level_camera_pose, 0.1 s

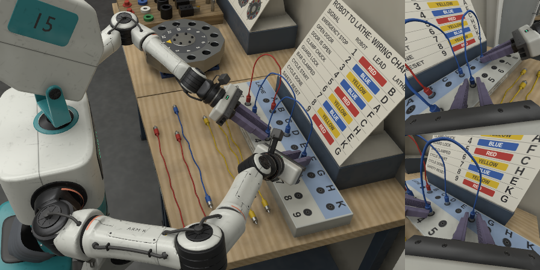R 278 906 850, 61 50 62, 71 0 -70, 23. L 183 904 953, 81 49 -32, -37 0 -93, 23. Base. Camera 973, 0 69 72, 100 0 0
R569726462561550562571500430023 L546726488581549468463500407023 B500500500

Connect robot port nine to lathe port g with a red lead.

L545726488581550468464500407023
